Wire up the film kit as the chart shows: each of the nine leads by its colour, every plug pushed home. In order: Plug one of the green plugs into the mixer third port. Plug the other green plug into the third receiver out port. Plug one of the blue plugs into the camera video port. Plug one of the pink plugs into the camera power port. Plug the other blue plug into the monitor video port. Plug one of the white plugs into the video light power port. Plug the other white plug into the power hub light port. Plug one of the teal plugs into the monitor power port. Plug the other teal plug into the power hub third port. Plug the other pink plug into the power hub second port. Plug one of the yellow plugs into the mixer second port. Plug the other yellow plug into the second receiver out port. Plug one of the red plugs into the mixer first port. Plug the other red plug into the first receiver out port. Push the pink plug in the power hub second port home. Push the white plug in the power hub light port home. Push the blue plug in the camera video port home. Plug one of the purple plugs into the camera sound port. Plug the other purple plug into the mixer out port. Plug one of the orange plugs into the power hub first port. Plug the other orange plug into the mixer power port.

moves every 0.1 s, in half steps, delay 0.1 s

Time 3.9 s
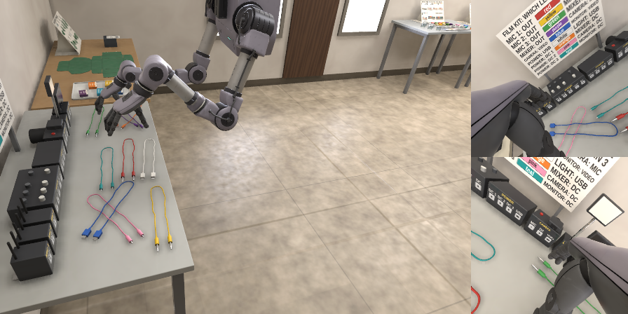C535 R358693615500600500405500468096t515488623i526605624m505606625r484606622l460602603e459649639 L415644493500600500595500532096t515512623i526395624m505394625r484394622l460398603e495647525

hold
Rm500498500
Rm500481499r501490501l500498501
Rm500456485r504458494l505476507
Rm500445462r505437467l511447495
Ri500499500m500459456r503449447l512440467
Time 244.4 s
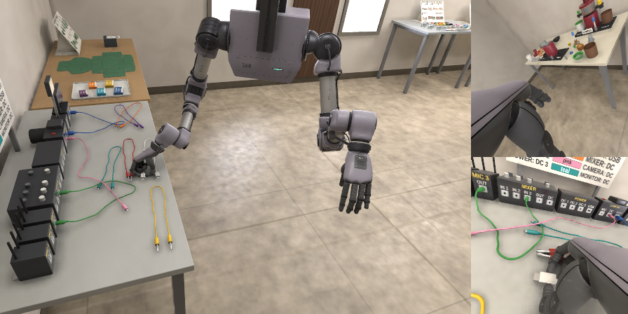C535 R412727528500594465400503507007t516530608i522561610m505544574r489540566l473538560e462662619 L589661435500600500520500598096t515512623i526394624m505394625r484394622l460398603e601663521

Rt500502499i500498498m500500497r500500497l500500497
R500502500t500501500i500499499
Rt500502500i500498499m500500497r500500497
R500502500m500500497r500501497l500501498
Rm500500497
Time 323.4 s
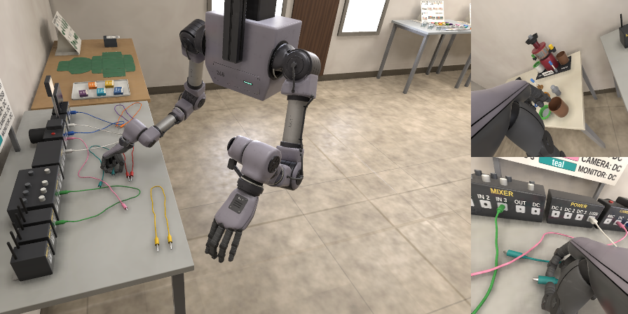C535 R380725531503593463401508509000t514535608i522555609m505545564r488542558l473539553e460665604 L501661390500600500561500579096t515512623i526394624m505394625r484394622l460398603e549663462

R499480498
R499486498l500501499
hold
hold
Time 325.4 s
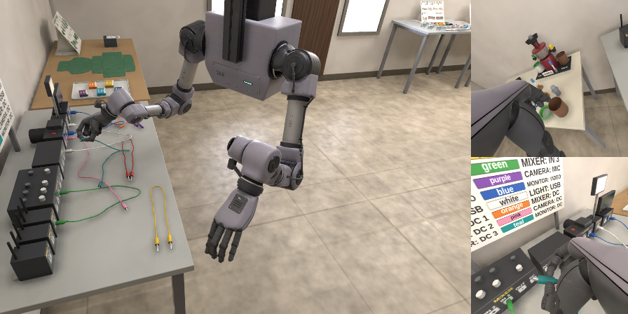C535 R360677521467574442424515563000t515535608i522554609m505545563r488543556l472540551e442666593 L501661390500600500561500579096t515512623i526394624m505394625r484394622l460398603e549663462

R460500558505530492500
R456500568507528489500i499492495
R456500575509526488500
R458500575511524487500t503511495i499490494r500499501
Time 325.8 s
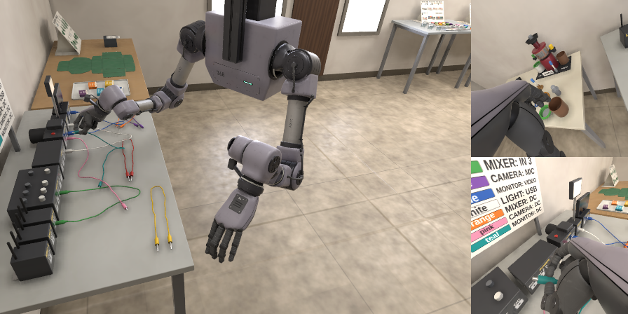C535 R350677534460578452441517579001t515534608i522554609m505545563r488544555l472540551e430657602 L501661390500600500561500579096t515512623i526394624m505394625r484394622l460398603e549663462

R463504575512524486500t503513494i499489493
R465504574514524485500t504514493i499487492
R466506573514522485500t504516491i499486490
R466508573514522485500t504518490i499484489
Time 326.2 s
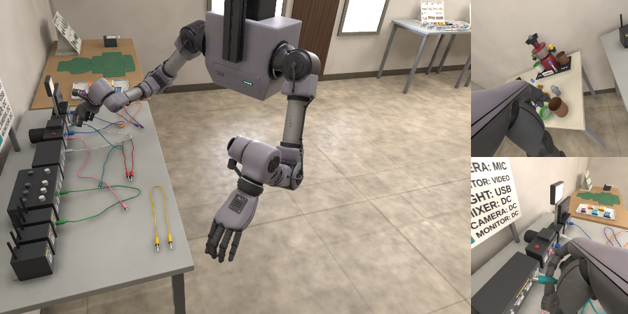C535 R342678551461586467457515589000t515534608i522554609m505545563r488543556l472540551e418644611 L501661390500600500561500579096t515512623i526394624m505394625r484394622l460398603e549663462

R467508575512522486500
R466506573512522486500
R466506576512524486500
R467508578511524484500
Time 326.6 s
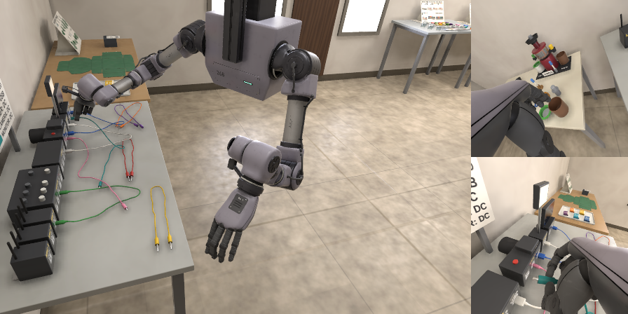C535 R335680568466592481474510596000t514535608i522554609m505545563r488543556l472540551e411633615 L501661390500600500561500579096t515512623i526394624m505394625r484394622l460398603e549663462

R469512581510524485500
R469512578509522488500
R473512572509520488500
R477510560508518490500
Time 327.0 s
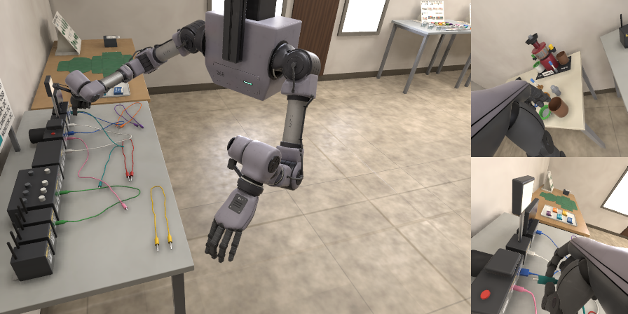C535 R329683583473596492490506599000t514535608i522554609m505545563r488543556l472540551e407629615 L501661390500600500561500579096t515512623i526394624m505394625r484394622l460398603e549663462

R483510547505514492500
R489506532502510496500
R492502518t505516491i499486490
Rt504511494i499490494m500500499r500501499
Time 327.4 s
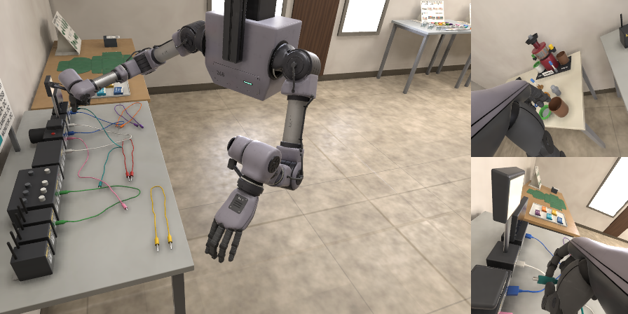C535 R325685594479598498502503600000t514535608i522554609m505545563r488543556l472540551e406630612 L501661390500600500561500579096t515512623i526394624m505394625r484394622l460398603e549663462

Rt504508496i500493496
hold
Rt503508496
Rm500500501
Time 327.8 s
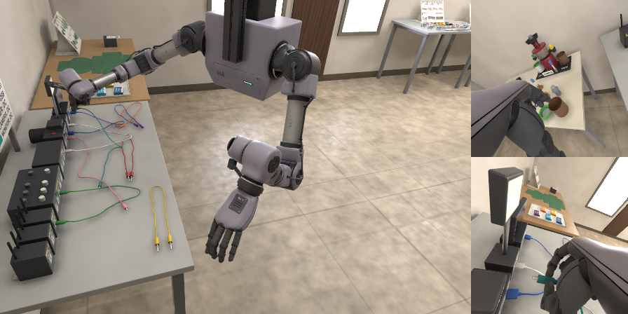C535 R325685595478598498502502600001t516534608i522554609m505545562r488544555l472540551e406630612 L501661390500600500561500579096t515512623i526394624m505394625r484394622l460398603e549663462

hold
hold
B498496499
B494487496
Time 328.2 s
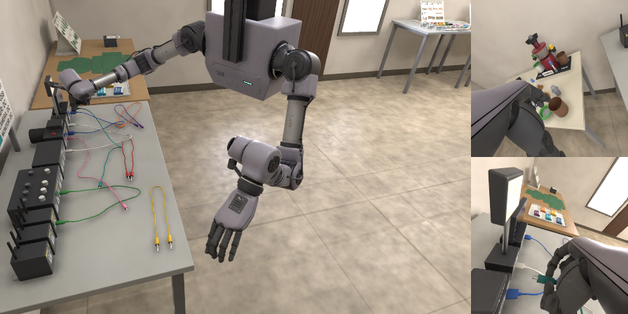C535 R325685595478598498502502600001t516534608i522554609m505545563r488544555l472540551e406630613 L500661390500600500561500579096t515512623i526394624m505394625r484394622l460398603e549663462

B489475493
B483462490
B478453487
B475447485
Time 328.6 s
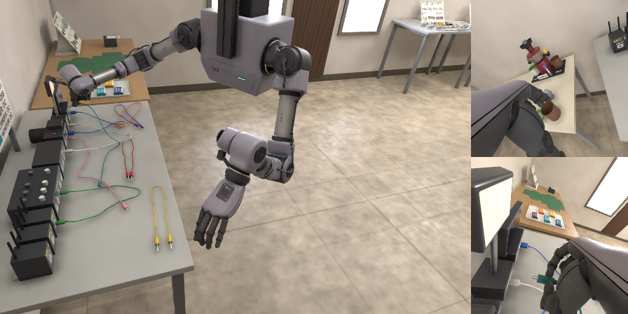C535 R320685611478598499504502600001t516534608i522554609m505545563r488544555l472540551e402630623 L491661402500600500563500578096t515512623i526394624m505394625r484394622l460398603e543663470

B475446485
B475446486
R500500500 B477450487
B479456488
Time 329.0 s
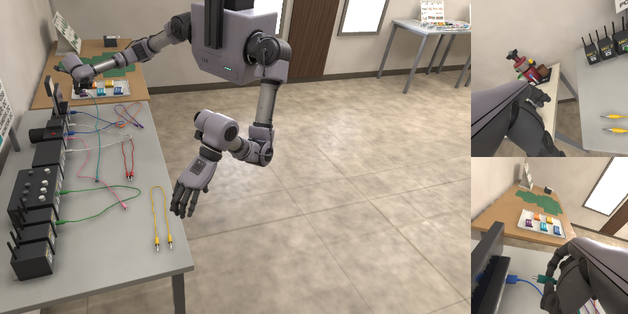C535 R311684647478598500509502600001t516534608i522554609m505545563r488544555l472540551e393630658 L471661430500600500567500574096t515512623i526394624m505394625r484394622l460398603e525663497

B484465490
B490478494
B496491497
hold
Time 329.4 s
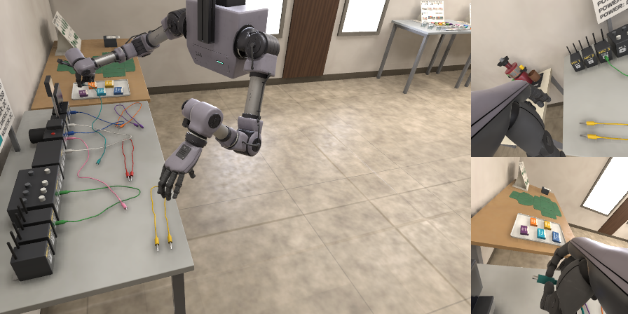C535 R307684662478598500511502599001t516534608i522554609m505545563r488544555l472540551e390630671 L463661442500600500568500573096t515512623i526394624m505394625r484394622l460398603e518664508

hold
hold
hold
hold
